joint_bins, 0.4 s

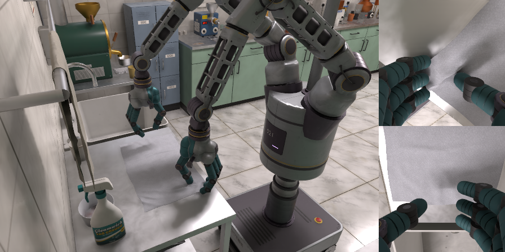R joints -7 45 -24 92 -5 42 -6, 727 -318 967, -1 -1 -100, 100 0 -1, 55, tips 0 -43 232, 37 40 234, 0 40 234, -37 41 234. L joints -31 55 -30 108 10 26 137, 633 79 888, 1 0 -100, 71 -71 0, 47, tips 0 38 231, 37 -32 234, 0 -37 234, -37 -37 234. Torso joints 177. Camera 1034 856 1695, -36 -78 -52, -91 42 0

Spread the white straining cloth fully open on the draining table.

128 128 128 128 128 128 128 70 128 128 128 128 128 128 128 128 128 128 128 128 125 125 126 129 128 131 128 61 128 128 128 128 128 128 128 128 128 128 128 128 128
